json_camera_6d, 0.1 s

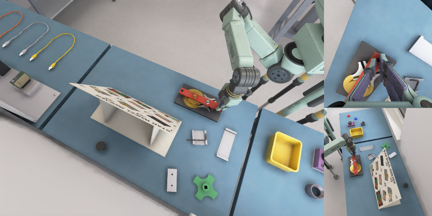R 288 -9 791, -1 40 92, 8 91 -40, 8. Base. Camera 776, 2 -40 -92
{"arm": {"position": [0.288, -0.009, 0.791], "rotation": [0.997, -0.067, 0.045, 0.080, 0.914, -0.398], "gripper": 0.008}, "base": [0.000, 0.000, 0.000]}

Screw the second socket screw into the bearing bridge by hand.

{"arm": {"position": [0.287, -0.009, 0.792], "rotation": [0.996, 0.087, -0.023, -0.089, 0.912, -0.400], "gripper": 0.006}, "base": [0.000, 0.000, 0.000]}
